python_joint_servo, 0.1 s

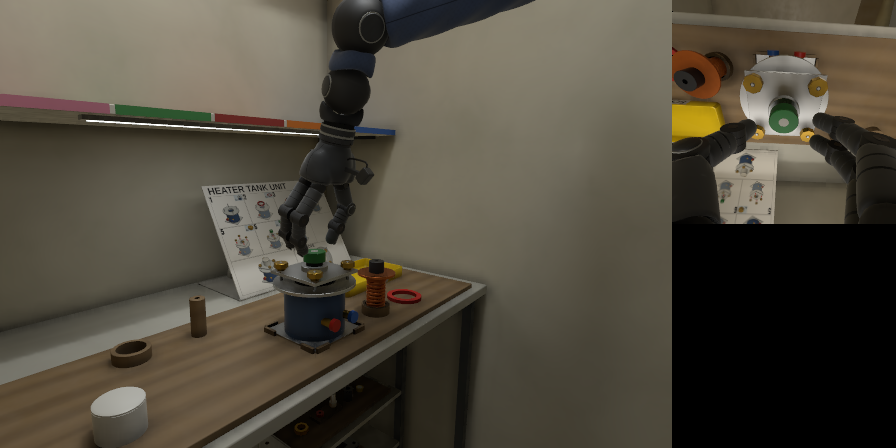R joints 114 33 -123 99 -60 3 65, 874 -198 194, 26 1 -97, 0 100 1, 68, tips 0 -46 176, 15 45 178, -15 44 178. Torso joints 724. Base. Camera 369 310 344, 66 -73 -17, -74 -67 1
arm.servo_j([1.990, 0.570, -2.152, 1.735, -1.055, 0.049, 1.137])
arm.gripper.move(0.068)
arm.move_thumb(0.000, -0.046, 0.176)
arm.move_index(0.015, 0.045, 0.178)
arm.move_middle(-0.015, 0.044, 0.178)
torso.move(0.724)
base.move(0.000, 0.000, 0.000)

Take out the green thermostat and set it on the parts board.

arm.servo_j([1.964, 0.571, -2.156, 1.733, -1.042, 0.022, 1.133])
arm.move_middle(-0.015, 0.045, 0.178)
base.move(0.000, 0.000, -0.001)
